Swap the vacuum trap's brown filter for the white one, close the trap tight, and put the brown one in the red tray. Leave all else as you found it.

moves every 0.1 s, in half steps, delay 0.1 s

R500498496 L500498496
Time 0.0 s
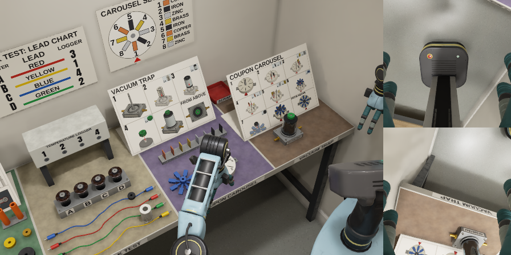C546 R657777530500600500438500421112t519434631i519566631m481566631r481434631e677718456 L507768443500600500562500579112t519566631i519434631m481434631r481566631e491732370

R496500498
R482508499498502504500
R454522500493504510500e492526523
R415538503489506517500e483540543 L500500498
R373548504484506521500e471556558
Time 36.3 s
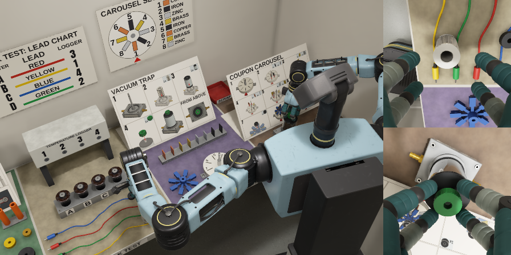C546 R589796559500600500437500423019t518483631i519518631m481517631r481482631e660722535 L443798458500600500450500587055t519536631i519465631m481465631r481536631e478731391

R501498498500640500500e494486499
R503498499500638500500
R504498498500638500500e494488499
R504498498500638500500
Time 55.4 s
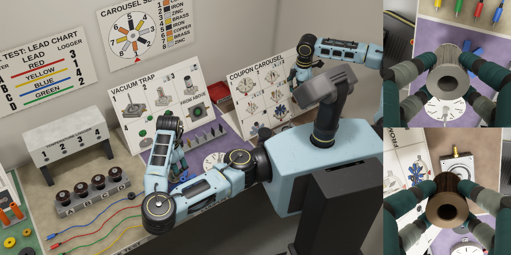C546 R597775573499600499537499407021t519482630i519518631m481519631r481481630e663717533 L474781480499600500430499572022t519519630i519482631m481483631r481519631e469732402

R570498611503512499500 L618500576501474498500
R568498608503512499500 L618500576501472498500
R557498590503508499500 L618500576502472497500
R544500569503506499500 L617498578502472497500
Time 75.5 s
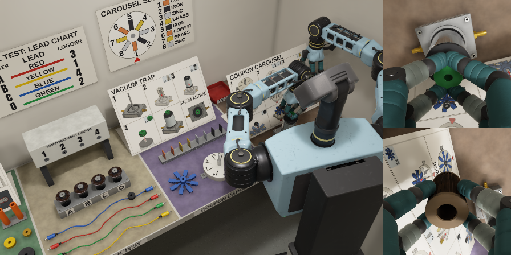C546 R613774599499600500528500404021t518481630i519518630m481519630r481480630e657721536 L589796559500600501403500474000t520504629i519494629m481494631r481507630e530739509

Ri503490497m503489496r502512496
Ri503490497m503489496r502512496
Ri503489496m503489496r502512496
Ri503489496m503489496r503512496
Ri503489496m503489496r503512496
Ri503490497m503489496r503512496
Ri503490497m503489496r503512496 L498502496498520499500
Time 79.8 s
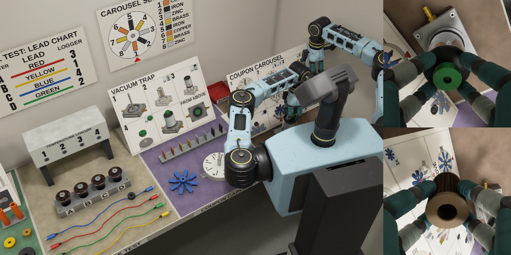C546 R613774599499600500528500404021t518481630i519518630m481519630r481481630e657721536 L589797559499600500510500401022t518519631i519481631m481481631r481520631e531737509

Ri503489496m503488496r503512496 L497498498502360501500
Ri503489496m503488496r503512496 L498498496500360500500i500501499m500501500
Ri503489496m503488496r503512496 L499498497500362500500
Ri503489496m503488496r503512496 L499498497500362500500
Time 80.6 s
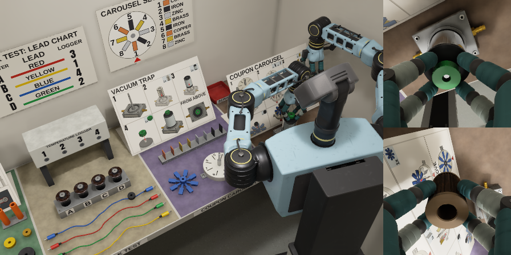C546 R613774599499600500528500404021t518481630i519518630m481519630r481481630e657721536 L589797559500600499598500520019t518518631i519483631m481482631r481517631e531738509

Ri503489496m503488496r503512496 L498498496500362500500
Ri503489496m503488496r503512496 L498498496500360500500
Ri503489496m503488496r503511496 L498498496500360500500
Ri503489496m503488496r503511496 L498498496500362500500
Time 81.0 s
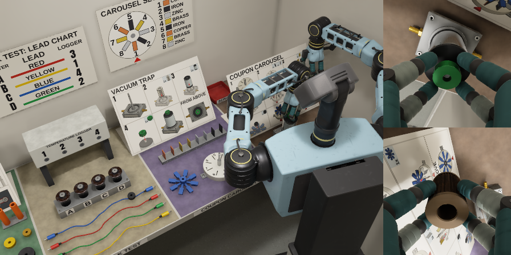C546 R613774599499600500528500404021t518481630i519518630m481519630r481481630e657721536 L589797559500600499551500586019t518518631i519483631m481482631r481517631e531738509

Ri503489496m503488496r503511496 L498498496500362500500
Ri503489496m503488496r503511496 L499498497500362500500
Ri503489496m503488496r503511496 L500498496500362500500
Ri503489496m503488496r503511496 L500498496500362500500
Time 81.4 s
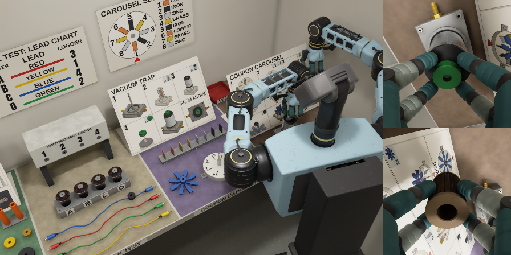C546 R613774599499600500528500404021t518481630i519518630m481519630r481481630e657721536 L589796559500600500471500596019t518518631i519483631m481482631r481517631e530738509

Ri503489496m503488496r503511496 L498498496500362500500
Ri503489496m503488496r503511496 L498498496500360500500e501510498
Ri503489496m503488496r503511497 L498498496500360500500
Ri503489496m503488496r503511497 L498498496500362500500t500495500i500504500m500505500r500494500
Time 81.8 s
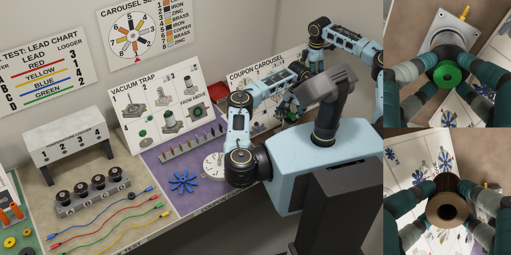C546 R613774599499600500528500404021t518481630i519518630m481519630r481481630e657720536 L589796559500600500410500543019t518518631i519483631m481482631r481517631e530738509

Ri503489496m503488496r503511496 L498498496500362500500
Ri503489496m503488496r503512496 L499498497500382500500t500494500i500504500m500505500r500494500
Ri503490496m503488496r503512496 L499498497500426500500t500494500i500504500m500505500r500494500
Ri503489496m503488496r503512496 Lt500494500i500504500m500505500r500499500
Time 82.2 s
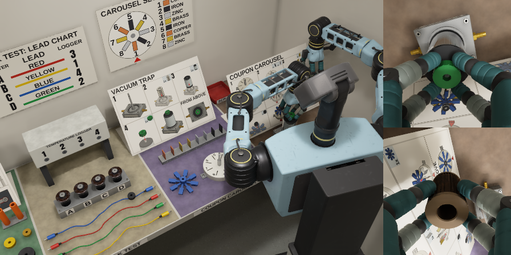C546 R613774599499600500528500404021t518481630i519518630m481519630r481481630e657720536 L589796559500600500405500468009t518512631i519486631m481487631r481512631e530739509

Ri503489496m503488496r503512496 Lt500499499i500504500m500505500
Ri503489496m503488496r503512496 Lt500497499i500501500m500502499r500497499
Ri503490496m503488496r503512496 Lt500494498i500505498m500506497r500491497
Ri503490496m503488496r503511496 L498500496501520498500t500491496i500510495m500511495r500486494
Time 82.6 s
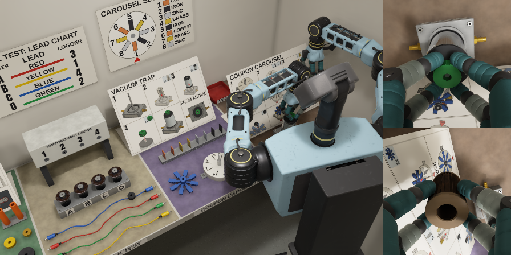C546 R613774599499600500528500404021t518481630i519518630m481519630r481481630e657720536 L589796559500600500408500461006t519510632i519489631m481489631r481511632e531739509

Ri503490497m503488496r503511497 L498500496501564498500t500492497i500509496m500510496r500488495
Ri503489497m503488496r503512497 L499498497500604500500i500509496m500510496
Ri503489497m503488496r503512496 L500498496500628500500t500494497i500509496m500510496r500489495
Ri503489496m503488496r503512496 L500498496500636500500t499493497i500511495m500511495r500487494
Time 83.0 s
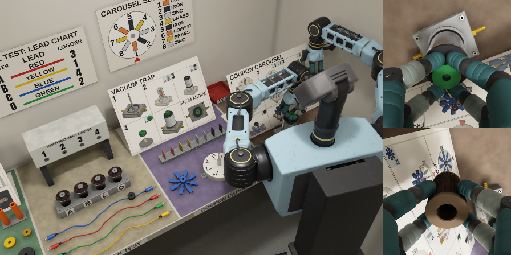C546 R613774599499600500528500404021t518481630i519518630m481519630r481481630e657720536 L589796559500600500400500500001t519507630i519490630m481491630r481508631e530739509

Ri503489496m503488496r503512496 L499498495500638500500m500511495
Ri503489496m503488496r503512496 L499498495500638500500t499493497
Ri503490496m503488496r503512496 L499498495500638500500
Ri503490496m503488496r503512496 L499498495500638500500
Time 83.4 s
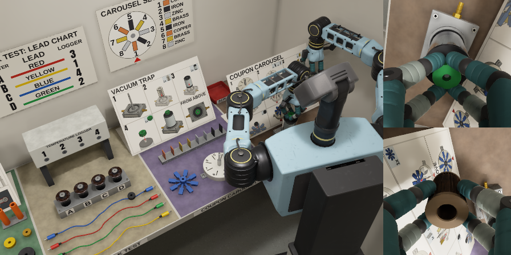C546 R613774599499600500528500404020t518481630i519518630m481519630r481481630e657720536 L589796559500600500432501573000t519506630i519490630m481492630r481508631e530739509

Ri503490496m503488496r503512496 L499498495500638500500
Ri503489497m503488496r503512496 L499498495500638500500
Ri503489497m503488496r503512496 L499498495500638500500
Ri503490497m503488496r503512496 L498498496501638498500
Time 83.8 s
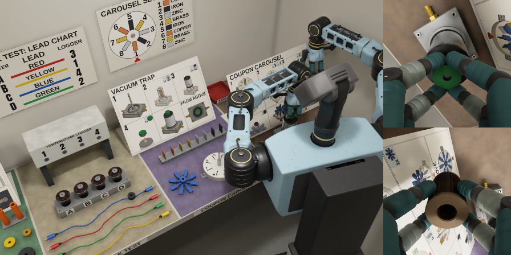C546 R613774599499600500528500404021t518481630i519518630m481519630r481481630e657720536 L589797559500600499508501600000t519506630i519491630m481493630r481508631e531738509

Ri503489496m503488496r503512496 L498498496501638498500
Ri503489496m503488496r503512496 L498498496500638500500
Ri503489496m503488496r503512496 L498498496500638500500
Ri503490496m503488496r503512496 L498498496500638500500
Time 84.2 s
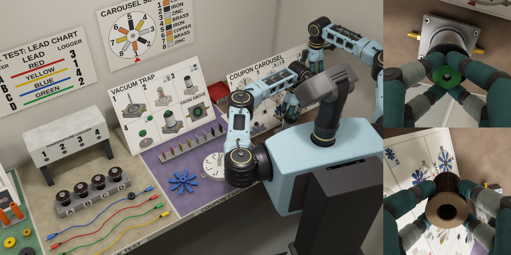C546 R613774599499600500528500404021t518481630i519518630m481519630r481481630e657720536 L589797559500600499579501562000t520506630i519490630m481493630r481507631e531738509

Ri503490496m503488496r503512496 L498498496500638500500
Ri503490496m503488496r503512496 L498498496500638500500
Ri503490497m503488496r503512496 L498498496500638500500
Ri503490497m503488496r503512496 L498498496501638498500
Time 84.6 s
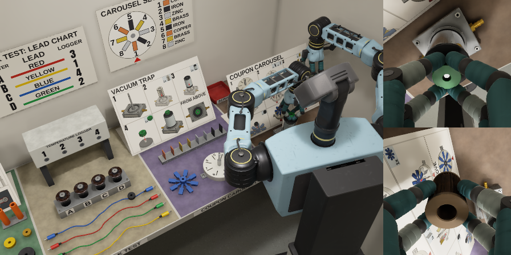C546 R613774599499600500528500404021t518481630i519518630m481519630r481481630e657720536 L589797559499600499599501484000t520506630i519490630m481493630r481507631e531738509

Ri503490497m503488496r503512496 L498498496501638498500
Ri503489497m503488496r503512496 L498498496500638500500
Ri503489497m503488496r503512496 L498498496500638500500
Ri503489496m503488496r503512496 L498498496500638500500
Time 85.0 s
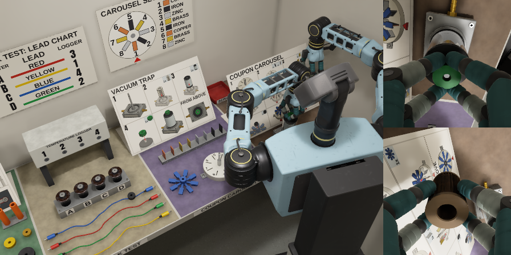C546 R613774599499600500528500404021t518481630i519518631m481519630r481481630e657720536 L589797559499600500555501416000t520506630i519490630m481493630r481507631e531738509

Ri503489496m503488496r503512496 L498498496500636500500
Ri503489496m503488496r503512496 L498498496500638500500
Ri503490496m503488496r503512496 L499498497500638500500
Ri503490496m503488496r503512496 L499498497500618500500t499495498i500510496m500509496r500489495
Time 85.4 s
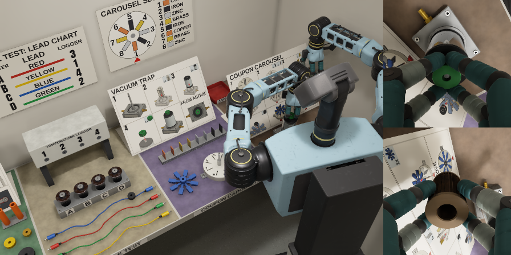C546 R613774599499600500528500404020t518481630i519518631m481519630r481481630e657720536 L589797559500600501476500403000t520506630i519490630m481493630r481507631e530737509

Ri503490496m503488496r503512496 L499498497500578500500t499501499i500503498m500502498r500497497
Ri503490497m503488496r503512496 L499498497500520500500t499508501i500495501m500493501r500506500
Ri503490497m503488496r503512496 L499498495500450500500t499511501i500492501m500490501r500510501
Ri503490497m503488496r503512496 L499498495500398500500t499511501i500492501m500490501r500510501
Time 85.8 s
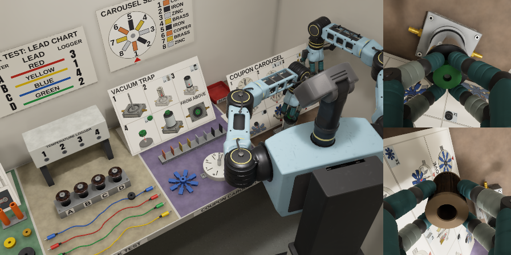C546 R613774599499600500528500404021t518481630i519518630m481519630r481481630e657720536 L589797559500600501441500420005t519510630i519489630m481490630r481510630e530737509

Ri503489497m503488496r503512496 L498498496500372500500i500493501m500491501r500509501
Ri503489497m503488496r503512496 L499498497500364500500t500502500i500498500m500497500r500503500
Ri503489497m503488496r503512496 L499498497500362500500
Ri503490496m503488496r503512496 L499498497500362500500t500499500m500501500r500499500
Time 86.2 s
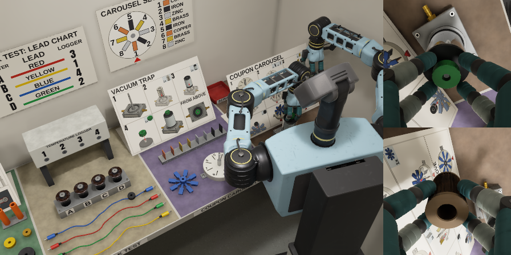C546 R613774599499600500528500404021t518481630i519518631m481519630r481481630e657720536 L589797559499600500511500401021t519519631i519482631m481481631r481519631e531737509

Ri503490496m503488496r503512496 L498498496500362500500m500501500r500499500
Ri503490496m503488496r503512496 L498498496502362501500m500501500
Ri503490496m503488496r503512496 L498498496502360501500e503510499
Ri503490497m503488496r503512496 L498500496502360501500
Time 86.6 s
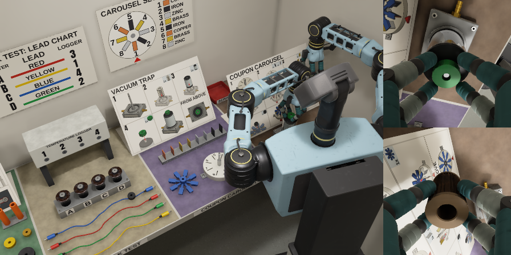C546 R613774599499600500528500404021t518481630i519518630m481519630r481481630e657720536 L589796559499600500581500441020t519518631i519482631m481482631r481518631e531737509

Ri503490497m503488496r503512496 L498500496500360500500
Ri503490497m503488496r503512496 L497498498500362500500
Ri503489497m503488496r503512496 L498498499500362500500
Ri503489497m503488496r503512496 L499498497502362501500
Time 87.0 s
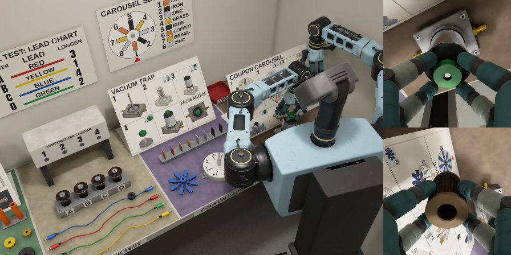C546 R613774599499600500528500404021t518481630i519518630m481519630r481481630e657721536 L589797559500600499598501520020t519518631i519482631m481482631r481518631e531738509

Ri503490496m503488496r503512496 L500500496502362501500
Ri503490496m503488496r503512496 L499498495502362501500
Ri503490496m503488496r503512496 L498498496500362500500
Ri503490497m503489496r503512496 L498498496500362500500
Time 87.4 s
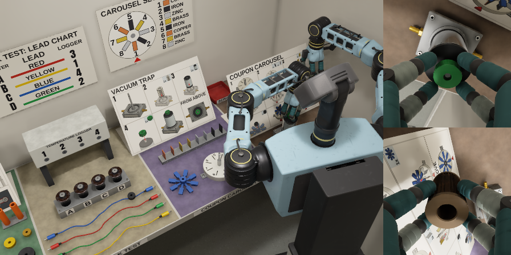C546 R613774599499600500528500404021t518481630i519518630m481519630r481481630e657721536 L589797559500600500551501586020t519518631i519482631m481482631r481518631e531738509

Ri503490497m503489496r503512496 L499500497500362500500
Ri503490497m503488496r503512496 L499500497500360500500
Ri503489497m503488496r503512496 L499498497500360500500
Ri503489497m503488496r503512496 L498498496500362500500
